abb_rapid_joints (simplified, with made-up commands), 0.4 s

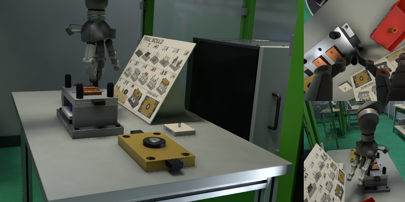R joints 26 32 20 111 -28 46 -51, 558 -87 147, 0 0 -100, 73 68 0, 23, tips 0 -24 176, 30 124 157, 0 22 178, -30 123 159. Torso joints 808. Camera 41 -1190 340, 55 81 -22, 83 -55 5
MoveAbsJ [26.1,31.7,19.6,111.4,-28.1,45.6,-51.2], v10, fine, tool0;
g_MoveTo 22.9;
Set_thumb [0.0,-24.2,175.7];
Set_index [30.3,124.4,157.3];
Set_middle [0.0,22.0,178.4];
Set_ring [-30.3,123.0,158.5];
Set_torso [808.5];

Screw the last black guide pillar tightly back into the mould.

MoveAbsJ [34.6,34.2,30.2,111.1,-38.2,48.4,-95.8], v150, fine, tool0;
g_MoveTo 22.8;
Set_thumb [0.0,-23.7,175.6];
Set_index [30.3,124.2,157.9];
Set_middle [0.0,21.7,178.3];
Set_ring [-30.3,124.7,157.0];
